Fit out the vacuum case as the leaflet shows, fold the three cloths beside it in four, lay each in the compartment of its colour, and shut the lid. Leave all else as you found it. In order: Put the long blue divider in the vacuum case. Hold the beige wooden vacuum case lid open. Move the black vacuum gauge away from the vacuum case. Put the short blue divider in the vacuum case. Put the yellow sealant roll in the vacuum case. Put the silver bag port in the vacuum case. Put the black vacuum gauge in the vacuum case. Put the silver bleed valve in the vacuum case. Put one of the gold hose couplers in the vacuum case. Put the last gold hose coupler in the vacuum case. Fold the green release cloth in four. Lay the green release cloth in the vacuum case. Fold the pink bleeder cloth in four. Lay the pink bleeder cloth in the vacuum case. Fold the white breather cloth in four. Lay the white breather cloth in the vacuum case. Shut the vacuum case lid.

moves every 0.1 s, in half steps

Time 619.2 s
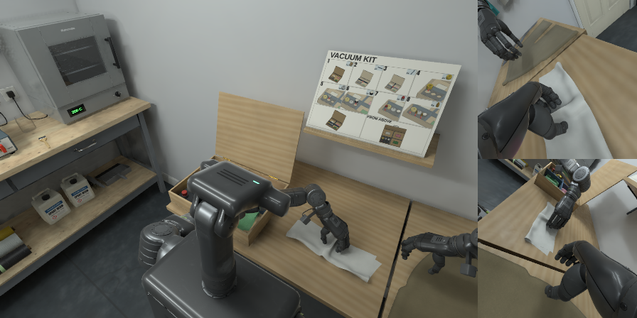C537 R630698368500600501434500575058t515510625i521583625m504583625r488583622l472586610e610655286 L575722401500600500423499563036t515479625i521428625m504430625r488436622l472429610e481677415

Lt500495500i500505500m500504500r500506500l500505500
Lt500494500i500505500m500504500r500506500l500506500
Lt500494500i500506500m500504500r500506500l500506500
Lt500494500i500506500m500504501r500506499l500506500
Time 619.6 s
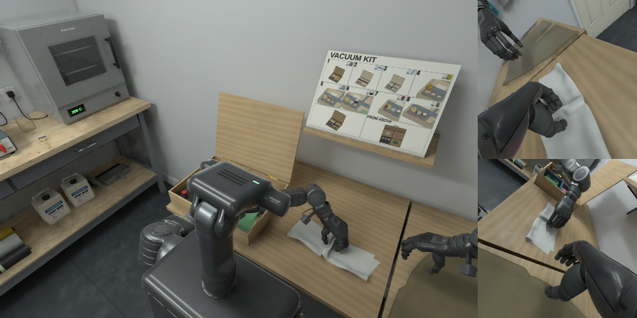C537 R630698368500600501434500575058t515510625i521583625m504583625r488583622l472586610e610655286 L575722402500600500423499563026t515474625i521433626m504435625r488443622l472436610e481677415

Lt500493500i500506500m500504501r500506499l500506500
Lt500493500i500506500m500505500r500506500l501506500
Lt500492499i500507499m500506499r500505500l501506500
Lt500491499i500507499m500506499r500505500l500506500
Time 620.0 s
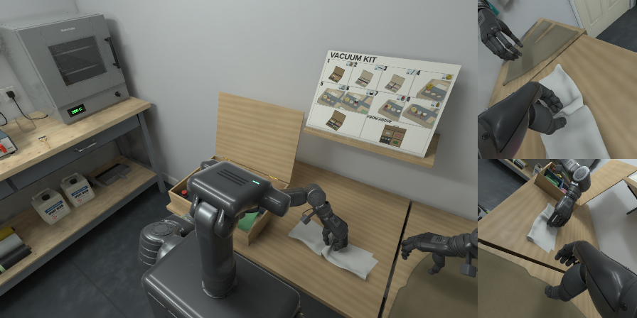C537 R630698368500600501434500575058t515510625i521583625m504583625r488583622l472586610e610655286 L575721401500600500423499563016t515470625i521438626m504440625r487449622l473444610e481676415

L496506502t500497499i500508499m500505500l500506500
Li500502499m500504500l500506500
Lm500504500
Lm499505500
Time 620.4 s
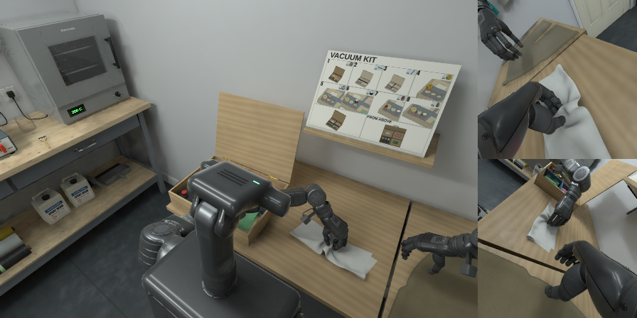C537 R630698368500600501434499575058t515510625i521583625m504583625r488583622l472586610e610655286 L575722401499600500423499563009t515467624i521441625m504446625r487452622l472451610e481676415

hold
Li499500500m500505500
Lm500505500
Lt501490498i500504499m501502499r500497500l500497500
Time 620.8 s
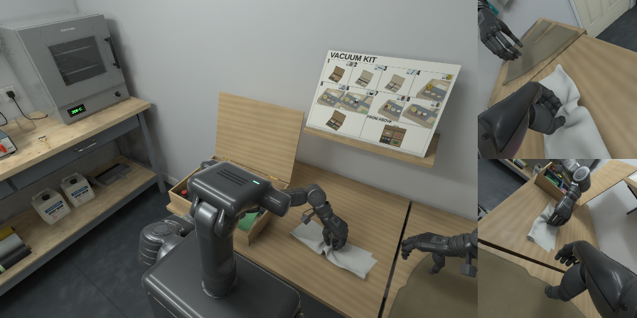C537 R630698368500600501434499575058t515510625i521583625m504583625r488583622l472586610e610655286 L575721402499600501423499563008t515468624i521440625m504450626r487453622l472451610e481676415

Lt502481494i500508497m500503497
Lt503474491i500512496m501505497r500498500
L494504500
L494502500m501507497
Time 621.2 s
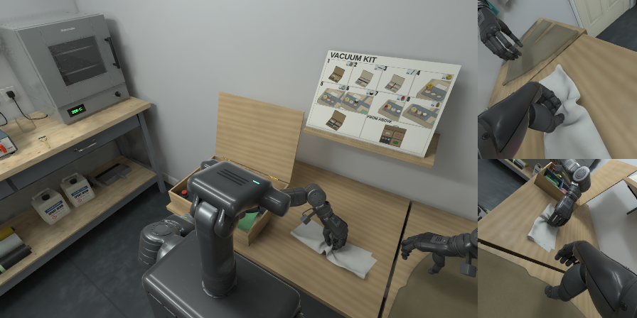C537 R630698368500600501434500575058t515510625i521583625m504583625r488583622l472586610e610655286 L575722402499600501423499563002t515462624i521444624m504448626r487450622l472448610e481676415

L494498500m500508496r500501500l500501500
L494494500i499510496m500509496
L494488502r500502500
L494482502t503479491
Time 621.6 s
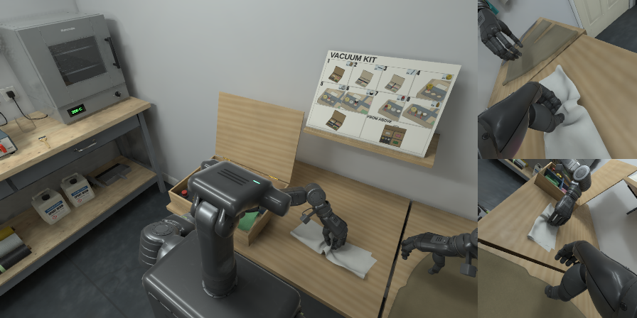C537 R630698368500600501434500575058t515510625i521583625m504583625r488583622l472586610e610655286 L574721402499600501423499563001t515462624i521444624m503448626r487451622l472449610e481676416

L496476500
L498470500r500501499
L498466500
L498466498
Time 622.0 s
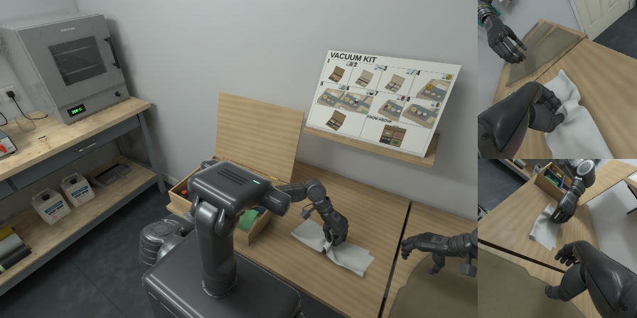C537 R630698368500600501434499575058t515510625i521583625m504583625r488583622l472586610e610655286 L574715402499600501423499563001t515462624i521444624m503448626r487452622l472449610e481674417

L498468498
L498472500
L498482500
hold
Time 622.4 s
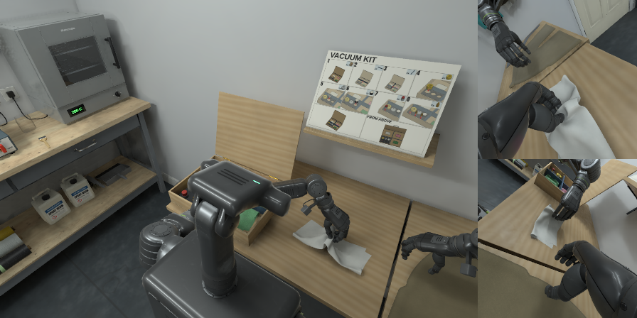C537 R630698368500600501434500575058t515510625i521583625m504583625r488583622l472586610e610655286 L574710402499600501423499563001t515462624i521444624m503448626r487452622l472449610e481672418

hold
hold
L498480500
L498460500t503475489i499512495m501510495
L500448500t503474488
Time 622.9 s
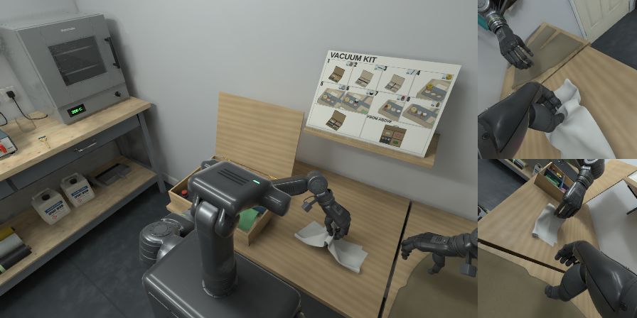C537 R630698368500600501434500575058t515510625i521583625m504583625r488583622l472586610e610655286 L574705402499600501423499563001t515462624i521444624m503448626r487452622l472449610e482670418

L498452500i499513495m502511495l500501500
L498452500
L498450502
L498450500t503473488
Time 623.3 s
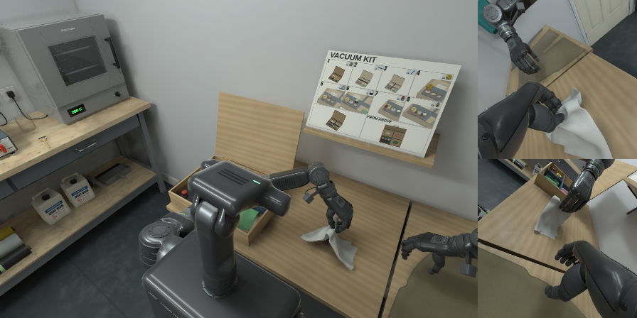C537 R630698368500600501434500575058t515510625i521583625m504583625r488583622l472586610e610655286 L575696402499600501423499563000t515462624i522445624m505448626r487452622l472450610e483665419

L498450502e504468504
L496444502t503473488
L494438506r500501500
L494434506
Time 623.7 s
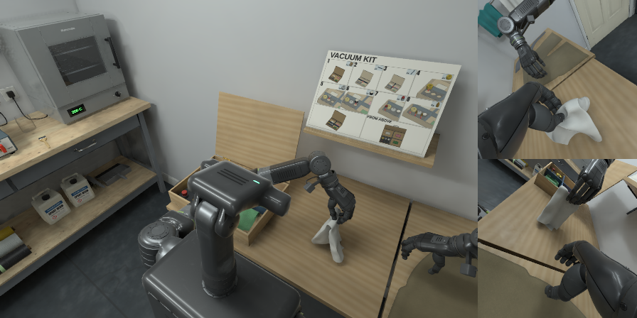C537 R630698368500600501434500575058t515510625i521583625m504583625r488583622l472586610e610655286 L574684403499600501423499563000t515462624i522445625m505448627r487451622l472450610e484658420

L494432506
L496434506
L496438506
L496460502
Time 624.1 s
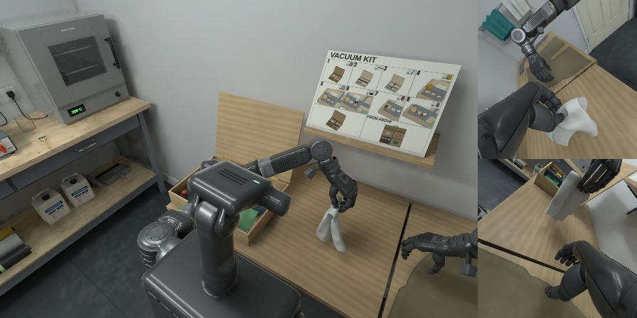C537 R630698368500600501434500575058t515510625i521583625m504583625r488583622l472586610e610655286 L574671405499600501423499563000t515462624i522445625m505448627r487452622l472450610e485651420

hold
L496498500
hold
hold
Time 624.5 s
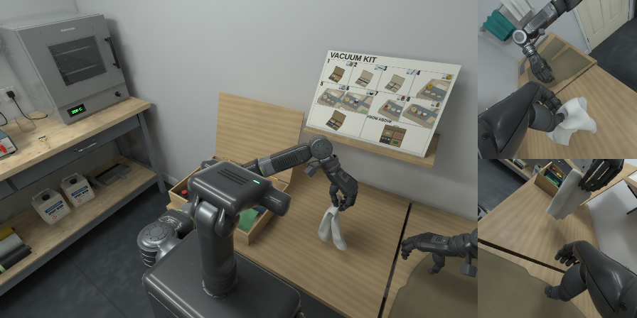C537 R630698368500600501434500575058t515510625i521583625m504583625r488583622l472586610e610655286 L574671405499600501423499563000t515462624i522445625m505448627r487452622l472450610e486650420

hold
hold
hold
hold
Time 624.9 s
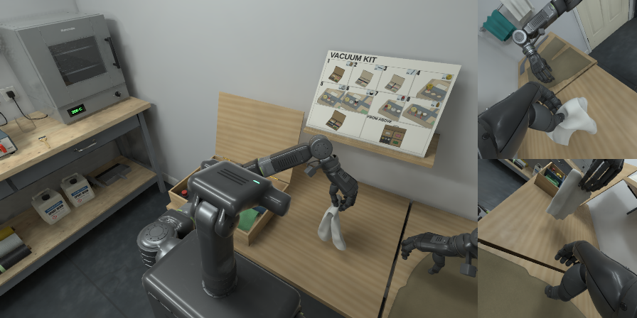C537 R630698368500600501434500575058t515510625i521583625m504583625r488583622l472586610e610655286 L574671405499600501423499563000t515462624i522445625m505448627r487452622l472450610e486650420

hold
hold
hold
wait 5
R488484494500508500500 L492492500502498498500
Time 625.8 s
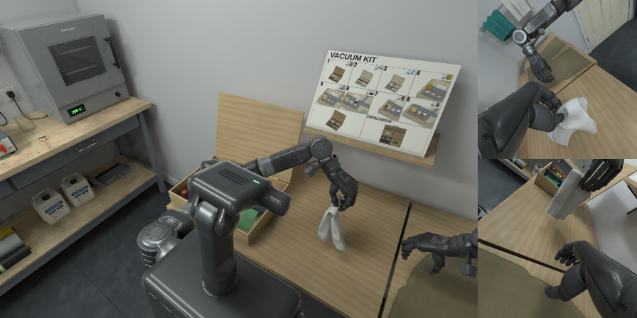C537 R630698368500600501434500575058t515510625i521583625m504583625r488583622l472586610e610655286 L574671405499600501423499563000t515462624i522445625m505448627r487452622l472450610e486650420

R478470490500518500500 L488488500
R472462486500522498500 L486486500500496500500
R470464486500522498500 L486486500
R472466488500522500500 L486486502
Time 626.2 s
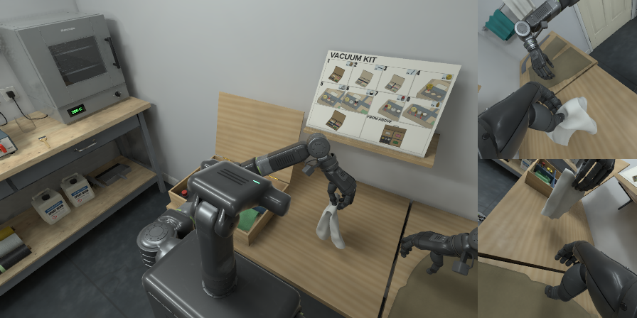C537 R625692365501600501445500583058t515510625i521583625m504583625r488583622l472586610e609652277 L572669405499600501421499562000t515462624i522445625m505448627r487452622l472450610e484649421

R474466490500522502500 L486488502500498500500
R474464488500524502500e496480466 L486488502
R472464488500522500500 L486488500500498500500
R472464486500522500500 L486486500500496500500
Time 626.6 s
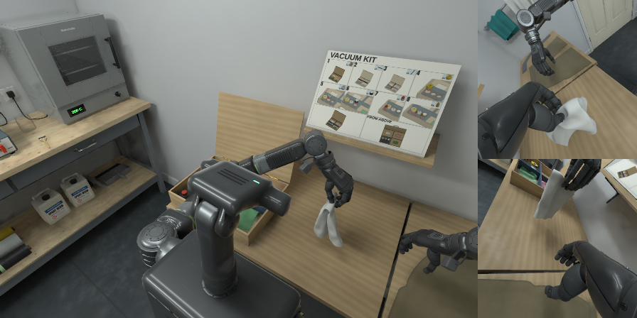C537 R621686364500600500458500591058t515510625i521583625m504583625r488583622l472586610e608649270 L570667405499600501421499561000t515462624i522445625m505448627r487452622l472450610e482649422

R472466486500522500500 L486486500
R474466488500522500500 L486486502500498500500
R474468490500520500500 L486488502500498500500
R482478492500514500500 L490492500
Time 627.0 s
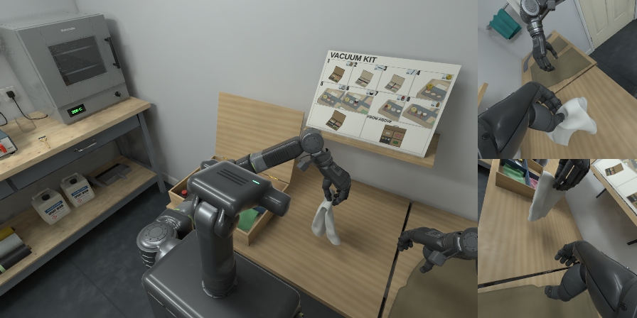C537 R615679361501600500474500597058t515510625i521583625m504583625r488583622l472586610e607647265 L567664406499600501419499559000t515462624i522445625m505448627r487452622l472450610e480648424

hold
hold
L498498500
hold
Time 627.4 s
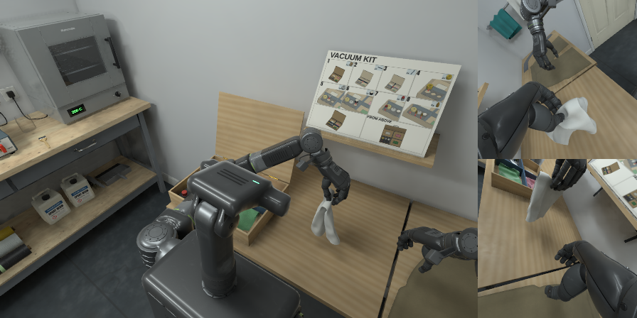C537 R614678360500600500477500597058t515510625i521583625m504583625r488583622l472586610e607646264 L567664406499600501419498559000t515462624i522445625m505448627r487452622l472450610e480648424

hold
B501504500
B502512500
B504523500
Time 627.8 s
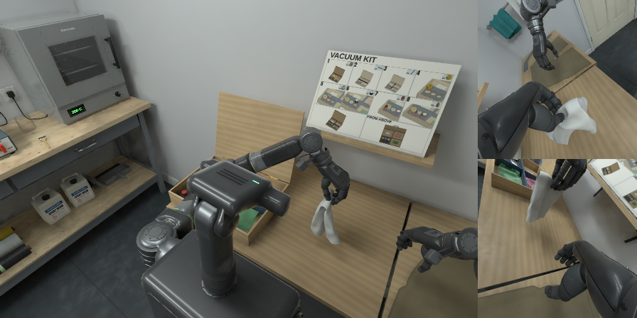C537 R614678361500600501477500597058t515510625i521583625m504583625r488583622l472586610e605646265 L566664406499600502419498559000t515462624i522445625m505448627r487452622l472450610e478648425

B506533500
B507542500
B508550500
B509557500
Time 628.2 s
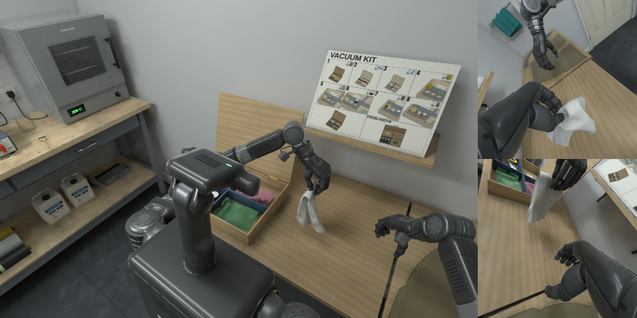C537 R600678375500600500476500597058t515510625i521583625m504583625r488583622l472586610e593646278 L553664420499600501419498559000t515462624i522445625m505448627r487452622l472450610e466648438

B510561500
B511564500
B512567501
B511567501
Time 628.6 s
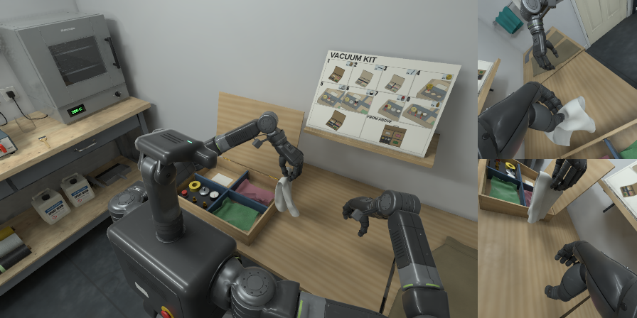C537 R581678395500600500476500597058t515510625i521583625m504583625r488583622l472586610e573646298 L534664440499600501419498559000t515462624i522445625m505448627r487452622l472450610e446648458

B511566500
B510561500
B510557500
B509551500
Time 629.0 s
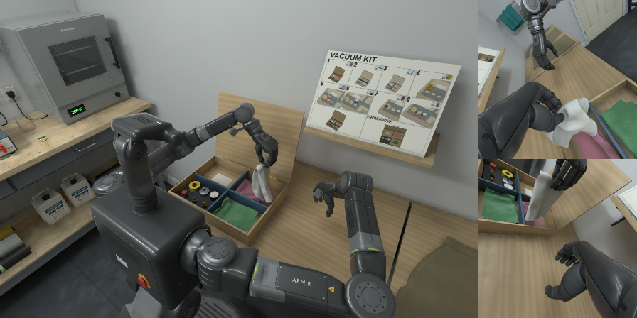C537 R561678414501600500476500597058t515510625i521583625m504583625r488583622l472586610e554646317 L514664459499600501419499559000t515462624i522445625m505448627r487452622l472450610e427648477

B507543500
B506535500
B505526500
B502514500
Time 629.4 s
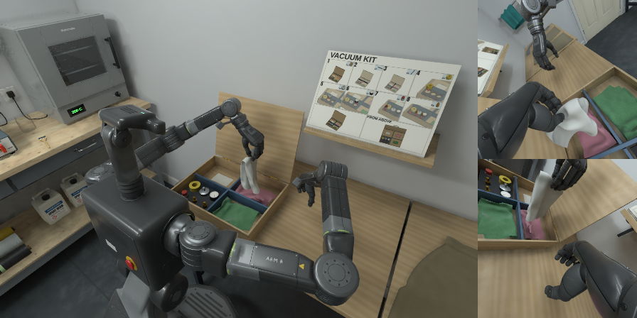C537 R550678426501600500476500597058t515510625i521583625m504583625r488583622l472586610e543646329 L502664471499600501419499559000t515462624i522445625m505448627r487452622l472450610e416648489

hold
hold
hold
hold
